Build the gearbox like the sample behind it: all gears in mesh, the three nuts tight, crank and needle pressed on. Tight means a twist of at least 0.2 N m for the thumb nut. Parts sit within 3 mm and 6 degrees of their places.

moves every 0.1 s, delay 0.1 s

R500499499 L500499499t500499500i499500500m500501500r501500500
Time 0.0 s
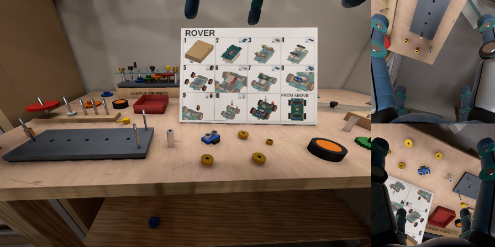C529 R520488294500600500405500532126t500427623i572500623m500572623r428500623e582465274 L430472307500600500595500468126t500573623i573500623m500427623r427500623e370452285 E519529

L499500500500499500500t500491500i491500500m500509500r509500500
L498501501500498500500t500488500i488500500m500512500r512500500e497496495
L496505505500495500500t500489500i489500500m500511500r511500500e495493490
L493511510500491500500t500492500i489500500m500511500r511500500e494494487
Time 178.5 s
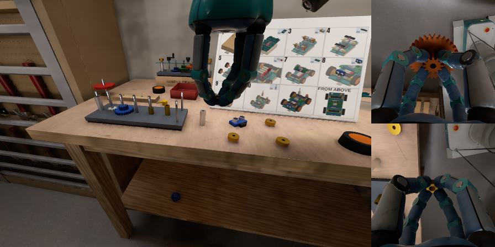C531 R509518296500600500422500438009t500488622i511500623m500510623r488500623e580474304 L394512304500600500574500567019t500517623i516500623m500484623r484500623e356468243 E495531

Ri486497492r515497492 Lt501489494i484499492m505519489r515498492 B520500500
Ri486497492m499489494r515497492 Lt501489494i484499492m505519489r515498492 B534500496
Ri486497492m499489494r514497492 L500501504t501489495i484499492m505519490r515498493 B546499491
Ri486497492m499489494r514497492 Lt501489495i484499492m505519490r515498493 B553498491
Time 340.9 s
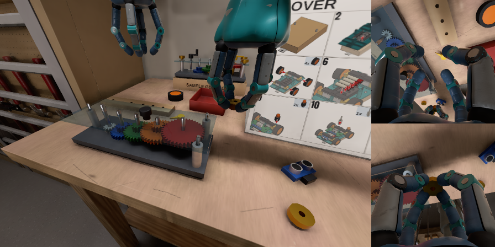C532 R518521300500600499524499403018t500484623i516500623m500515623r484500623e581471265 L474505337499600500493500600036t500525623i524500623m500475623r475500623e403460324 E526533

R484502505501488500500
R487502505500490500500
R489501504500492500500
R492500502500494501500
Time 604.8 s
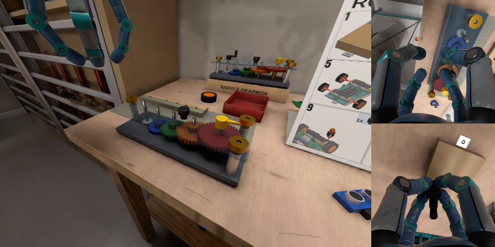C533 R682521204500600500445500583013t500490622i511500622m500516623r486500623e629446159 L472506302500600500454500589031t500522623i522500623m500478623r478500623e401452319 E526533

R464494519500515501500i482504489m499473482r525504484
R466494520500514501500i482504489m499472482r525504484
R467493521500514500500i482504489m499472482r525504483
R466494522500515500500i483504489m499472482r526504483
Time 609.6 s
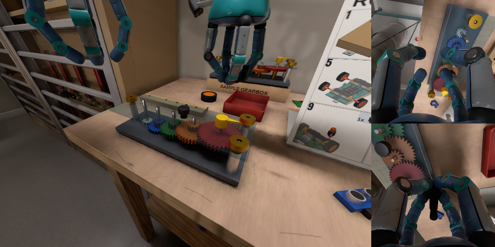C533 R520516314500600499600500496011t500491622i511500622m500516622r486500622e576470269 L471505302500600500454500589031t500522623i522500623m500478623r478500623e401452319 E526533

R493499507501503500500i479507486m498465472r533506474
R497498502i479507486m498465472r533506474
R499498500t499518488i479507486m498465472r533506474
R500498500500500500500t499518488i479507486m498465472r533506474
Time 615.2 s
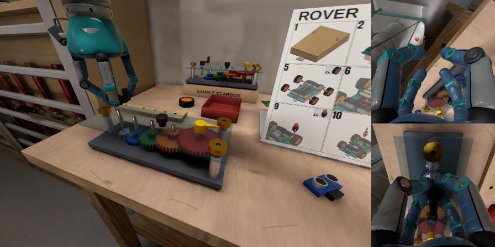C531 R464523313500600500591500542011t500491622i511500622m500516622r486500622e535474297 L433505274500600500415500552031t500522623i522500623m500478623r478500623e364452252 E494531

Rt499516490i480508488m497465471r533509474
Rt499516490i480508488m497465471r533509474
R500499499t499516490i480508488m497465471r533509474
R499500499t499516490i480508487m497465471r533509474
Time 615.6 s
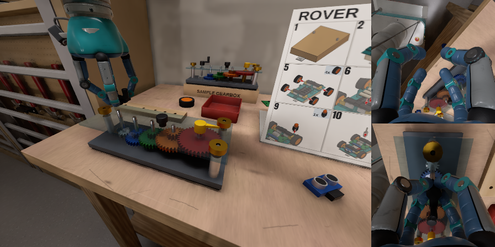C531 R464523313500600500591500542011t500491622i511500622m500516622r486500622e535474297 L433505274500600500415500552031t500522623i522500623m500478623r478500623e364452252 E494531

R498502499499500499500t499516490i480508487m497465471r533509474
R498502499t499516490i480508487m497465471r533509474
R498502498499500499500t499516490i480508487m497465471r533509474
R498502498t499516490i480508488m497465471r533509474
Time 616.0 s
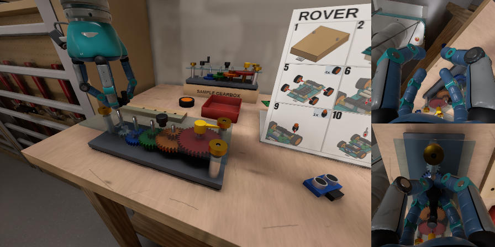C531 R463525313501600499591500542011t500491622i511500622m500516622r486500622e533474297 L433505274500600500415500552031t500522623i522500623m500478623r478500623e364452252 E494531

R499502498t499516490i480508488m497465471r533509474
R500501499t499516490i480508487m497465470r533509474
R501500500t499516490i480508487m497465470r533509474
Rt499516489i480508487m497465470r533509474
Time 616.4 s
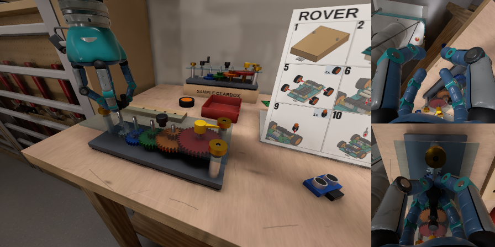C531 R463526313501600498591499542011t500491622i511500622m500515622r486500622e532475296 L433505274500600500415500552031t500522623i522500623m500478623r478500623e364452252 E494531

Rt499516490i480508487m497465471r533509474
Rt499516490i481508488m497465471r533509474
Rt499516490i481508488m497465471r533509474
Rt499516490i481508488m497465471r533509475
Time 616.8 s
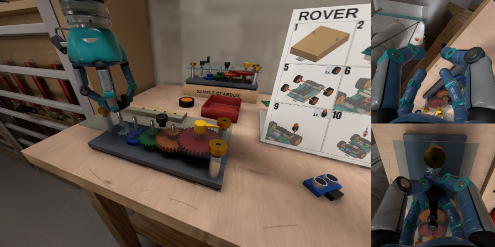C531 R463526313501600498591499542011t500491622i511500622m500515622r486500622e533475296 L433505274500600500415500552031t500522623i522500623m500478623r478500623e364452252 E494531

Rt499516490i481508488m497465471r533509475
Rt499516490i481508488m497465471r533509475
R501499500t499516490i481508488m497465471r533509474
R500500500t499516490i481508488m497465471r533509474
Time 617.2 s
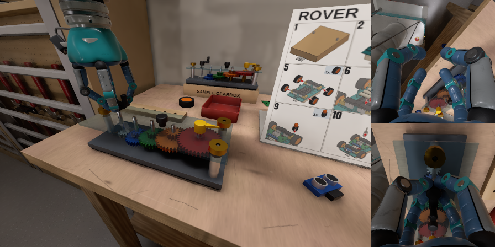C531 R463526313501600498591500542011t500491622i511500622m500515622r486500622e533475296 L433505274500600500415500552031t500522623i522500623m500478623r478500623e364452252 E494531

R500501499t499516490i481508488m497465471r533509475
Rt499516490i481508488m497465471r533509475
R500500499t499516490i481508488m497465471r533509475
R500500500t499516490i481508488m497465471r533509475
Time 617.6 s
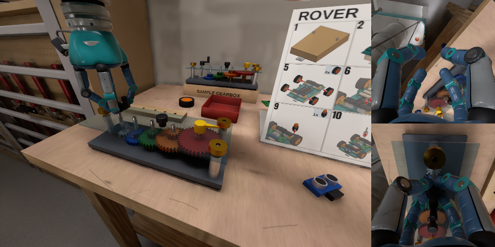C531 R463527313501600498591500542011t500491622i511500622m500515622r486500622e533476296 L433505274500600500415500552031t500522623i522500623m500478623r478500623e364452252 E494531

R500500500t499516490i481508488m497465471r533509475
R501500499t499516490i481508488m497465471r533509475
R501501499t499516490i481508488m497465471r533509475
R500500499t499516490i481508488m497465471r533509475
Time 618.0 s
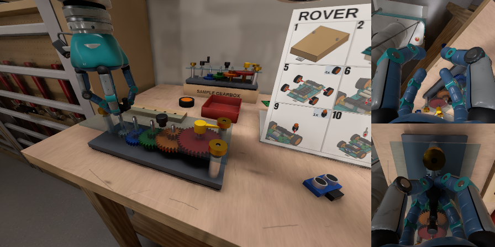C531 R463528313501600498591500542011t500491622i511500622m500515622r486500622e533476296 L433505274500600500415500552031t500522623i522500623m500478623r478500623e364452252 E494531

R499500499t499516490i481508488m497465471r533509475
Rt499516490i481508488m496465471r533509475
R501500499t499516490i481508488m496465471r533509475
Rt499516490i481508488m496465471r533509475
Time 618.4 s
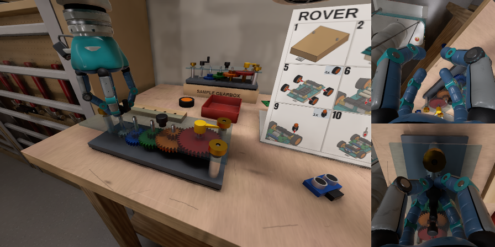C531 R463529313501600498591499542011t500491622i511500622m500515622r486500622e533477296 L433505274500600500415500552031t500522623i522500623m500478623r478500623e364452252 E494531

Rt499516490i481508488m496465471r533509475
Rt499516490i481508488m496465471r533509475
Rt499516490i481508488m496465471r533509475
Rt499516490i481508488m496465471r533509475
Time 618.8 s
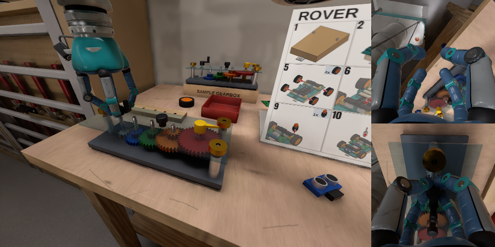C531 R463529313501600498591500542011t500491622i511500622m500515622r486500622e533477296 L433505274500600500415500552031t500522623i522500623m500478623r478500623e364452252 E494531

Rt499516490i481508488m496465471r533509475
R500499499t499516490i481508488m496465471r533509475
R500500499t499516490i481508488m496465471r533509475
R500501499t499516490i481508488m496465471r533509475
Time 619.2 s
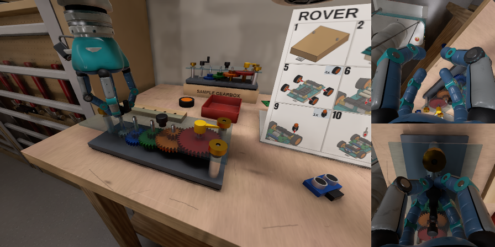C531 R463529313501600498591500542011t500491622i511500622m500515622r486500622e533477296 L433505274500600500415500552031t500522623i522500623m500478623r478500623e364452252 E494531

R500502498t499516489i481508488m496465470r533509474
R501502499t499516489i481508488m496465470r533509474
Rt499516490i482508489m496465471r532509475
R500503499t499516490i482508489m496465471r533509475
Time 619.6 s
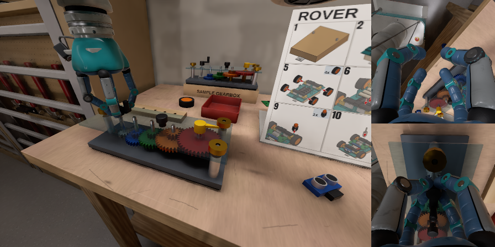C531 R463529313501600499591500542011t500491622i510500622m500515622r486500622e533477296 L433505274500600500415500552031t500522623i522500623m500478623r478500623e364452252 E494531

R500504499t499516490i482508488m496465470r533509474
R500505499t498516490i482508489m496465471r533509475
R500506499t498516490i482508489m496465471r533509474
Rt498516490i482508489m496465471r533509474
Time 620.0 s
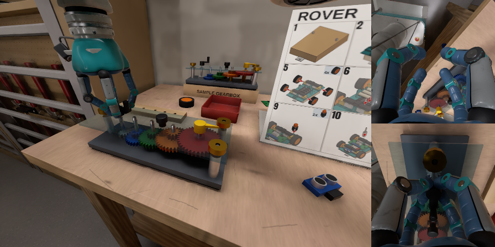C531 R463529313501600499591500542011t500491622i510500621m500515622r486500622e533477296 L433505274500600500415500552031t500522623i522500623m500478623r478500623e364452252 E494531

R500507499t498516490i482508489m496465471r533509474
R500508499t498516490i482508489m496465471r532509475
R500508499t500521485i473500478m500468478r532500477
hold
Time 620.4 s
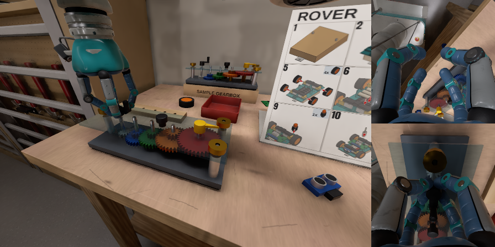C531 R463530313501600499591500542011t500491622i510500621m500515622r486500622e533477296 L433505274500600500415500552031t500522623i522500623m500478623r478500623e364452252 E494531

R500508499
hold
hold
R501507499
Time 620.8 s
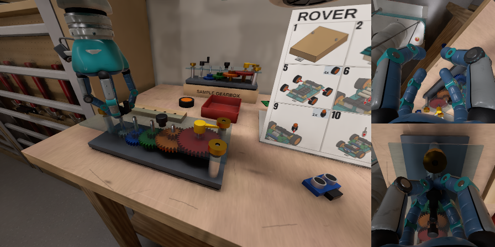C531 R463530313501600499591499542010t500492621i509500621m500516622r486500622e532477296 L433505274500600500415500552031t500522623i522500623m500478623r478500623e364452252 E494531

R501506499
R500505499
R500504499
R500502499
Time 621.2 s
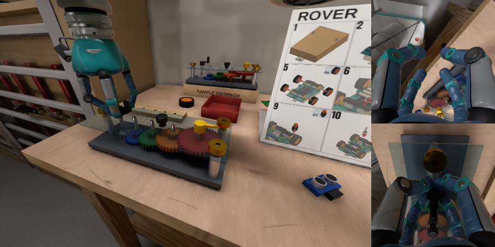C531 R463530313501600499591499542010t500492621i509500621m500516622r486500622e533477296 L433505274500600500415500552031t500522623i522500623m500478623r478500623e364452252 E494531

R500501499
R500500499
R500499499
hold
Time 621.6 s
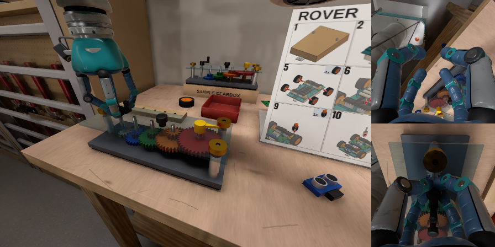C531 R463529313502600498591499542011t500492621i510500621m500516622r486500622e533477296 L433505274500600500415500552031t500522623i522500623m500478623r478500623e364452252 E494531

R499498499
R500498499
R500497499
Rt500514491i480500486m500473484r526500484
R500496499t500513492i482500487m500475485r524500485
hold
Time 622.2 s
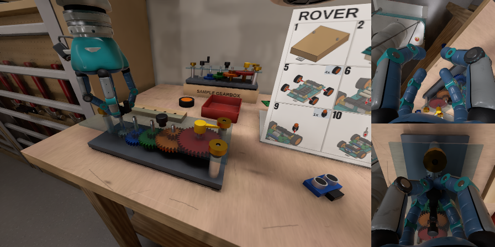C531 R463529313502600498591499542011t500492621i510500621m500516622r486500623e533477296 L433505274500600500415500552031t500522623i522500623m500478623r478500623e364452252 E494531

hold
Rt500514491i481500487
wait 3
R500499499
R500500499
R500501499
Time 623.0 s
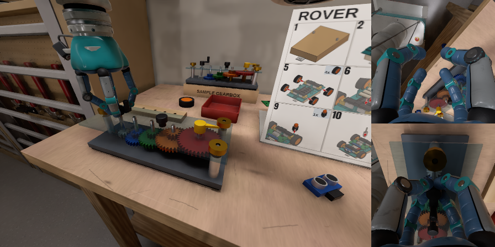C531 R463529313501600498591499542011t500491621i510500621m500516623r485500623e533477296 L433505274500600500415500552031t500522623i522500623m500478623r478500623e364452252 E494531

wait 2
Rt500516489i478500484m500472482r527500481
Rt500518488i476500482m500469480r530500479
Rt500520486i473500479m500467476r533500476
hold
R500499499t500515490i479500485m500473484r526500483
Rt500505497i492500496m500490496r510500496
Rt500499500i501500500m500501500r499500500
Rt500498500i502500500m500502500r498500500
Rt500497500i503500500m500503500r497500500
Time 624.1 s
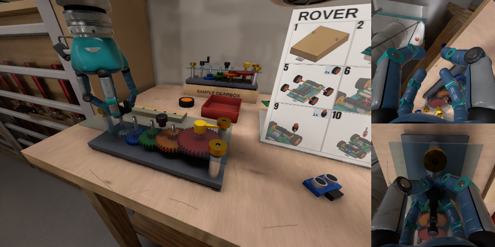C531 R463529313501600498591499542015t500490622i511500622m500518623r484500623e533477296 L433505274500600500415500552031t500522623i522500623m500478623r478500623e364452252 E494531

Rt500496500i504500500m500503500r497500500
Rt500488501i510500501m500508500r492500500
Rr494500500
Ri507500501m500504500r496500500
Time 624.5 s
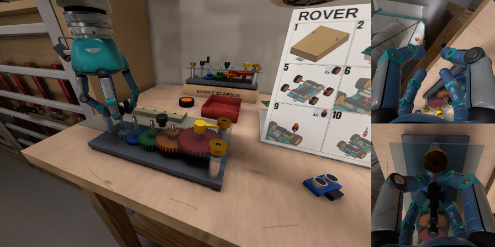C531 R463530312501600498591499542028t500482622i518500622m500523623r479500623e533477296 L433505274500600500415500552031t500522623i522500623m500478623r478500623e364452252 E494531

Ri504500501m500499500
Rt500499501
hold
Rt500499500i501500500
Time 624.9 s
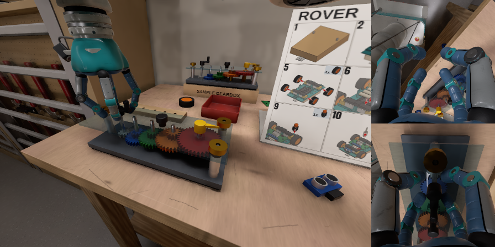C531 R463530313501600498591500542034t500477623i523500623m500524623r476500623e533477296 L433505274500600500415500552031t500522623i522500623m500478623r478500623e364452252 E494531

hold
hold
hold
hold
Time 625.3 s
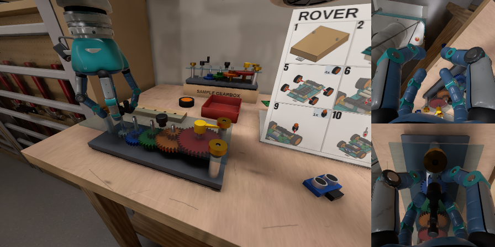C531 R463530313501600498591500542034t500476623i523500623m500524623r476500623e533477296 L433505274500600500415500552031t500522623i522500623m500478623r478500623e364452252 E494531

hold
R500497499
R500495499
R500493499
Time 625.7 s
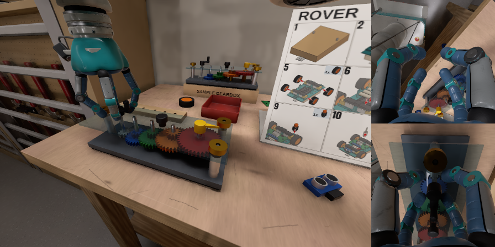C531 R463529313501600498591500542034t500476623i523500623m500524623r476500623e533477296 L433505274500600500415500552031t500522623i522500623m500478623r478500623e364452252 E494531

R500491500
R500490500
R500488500
R500487499
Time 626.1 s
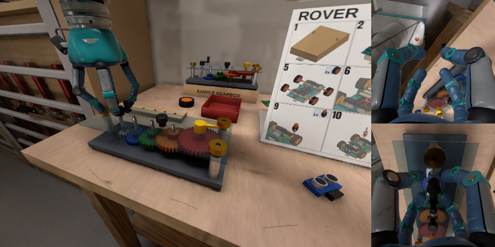C531 R463526313501600498591499542034t500476623i523500623m500524623r476500623e533476296 L433505274500600500415500552031t500522623i522500623m500478623r478500623e364452252 E494531

R500485498
R500483498
R502481498
R504480498e505487502
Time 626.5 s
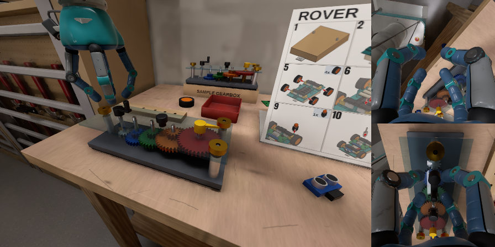C531 R463520312501600498591500542034t500476623i523500623m500524623r476500623e533473296 L433505274500600500415500552031t500522623i522500623m500478623r478500623e364452252 E494531

R508479498
R510479498501500501500
R513478497
R516477498
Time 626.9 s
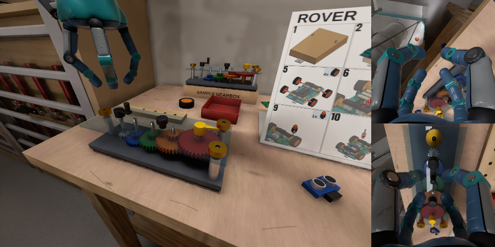C531 R467512312500600499591500542034t500476623i523500623m500524623r476500623e536469298 L433506274500600500415500552031t500522623i522500623m500478623r478500623e364453252 E494531

R515479498
R512483498501500500500
R508489499
R505494499
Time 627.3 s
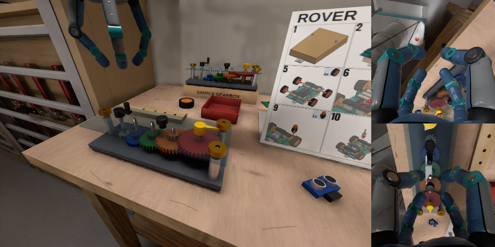C531 R473505311500600500591500542034t500476623i523500623m500524623r476500623e542465300 L433506274500600500415500552031t500522623i522500623m500478623r478500623e364453252 E494531

hold
R500498499
hold
R500498499
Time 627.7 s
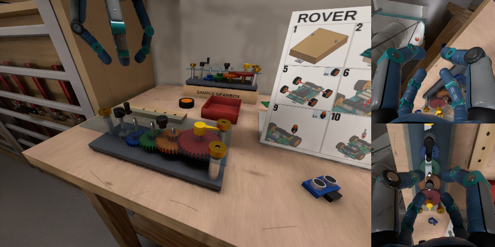C531 R473504311500600500591500542034t500476623i523500623m500524623r476500623e543465301 L433506274500600500415500552031t500522623i522500623m500478623r478500623e364453252 E494531

hold
hold
hold
hold
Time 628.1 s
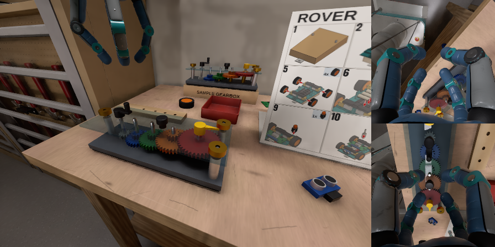C531 R473504311500600500591500542034t500476623i523500623m500524623r476500623e543465301 L433506274500600500415500552031t500522623i522500623m500478623r478500623e364453252 E494531

hold
hold
hold
hold
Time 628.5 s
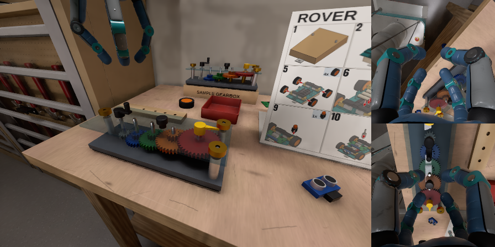C531 R473504311500600500591500542034t500476623i523500623m500524623r476500623e543465301 L433506274500600500415500552031t500522623i522500623m500478623r478500623e364453252 E494531

hold
hold
hold
hold
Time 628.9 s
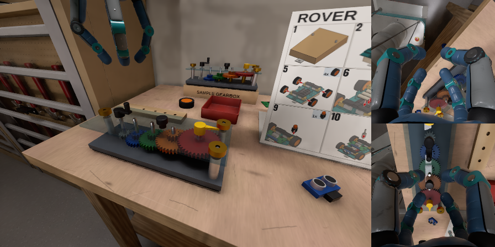C531 R473504311500600500591500542034t500476623i523500623m500524623r476500623e543465301 L433506274500600500415500552031t500522623i522500623m500478623r478500623e364453252 E494531

done
